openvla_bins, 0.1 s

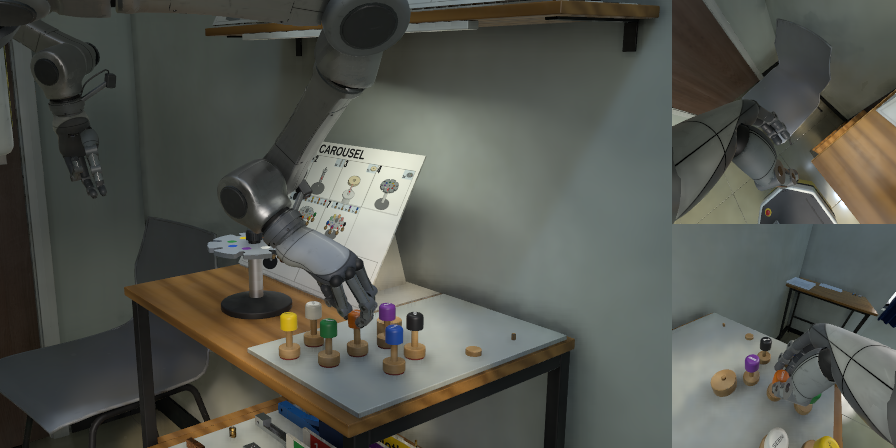R 28 129 1082, 32 85 42, 68 10 -72, 16, tips 16 34 134, 26 66 135, 6 67 135, -11 43 69. L -466 -78 1453, 38 91 -14, 36 -29 -89, 49, tips 13 -18 134, 26 -84 136, 7 -84 136, -11 -43 72. Base. Camera 1238, -1 -98 -22

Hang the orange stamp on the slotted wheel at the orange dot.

128 118 126 127 128 130 3 128 125 130 128 130 129 128 130 129 128 128 127 128 128 128 128 128 128 120 128 128 128 128 128 128 128 128 128 128 128 128 128 128 128
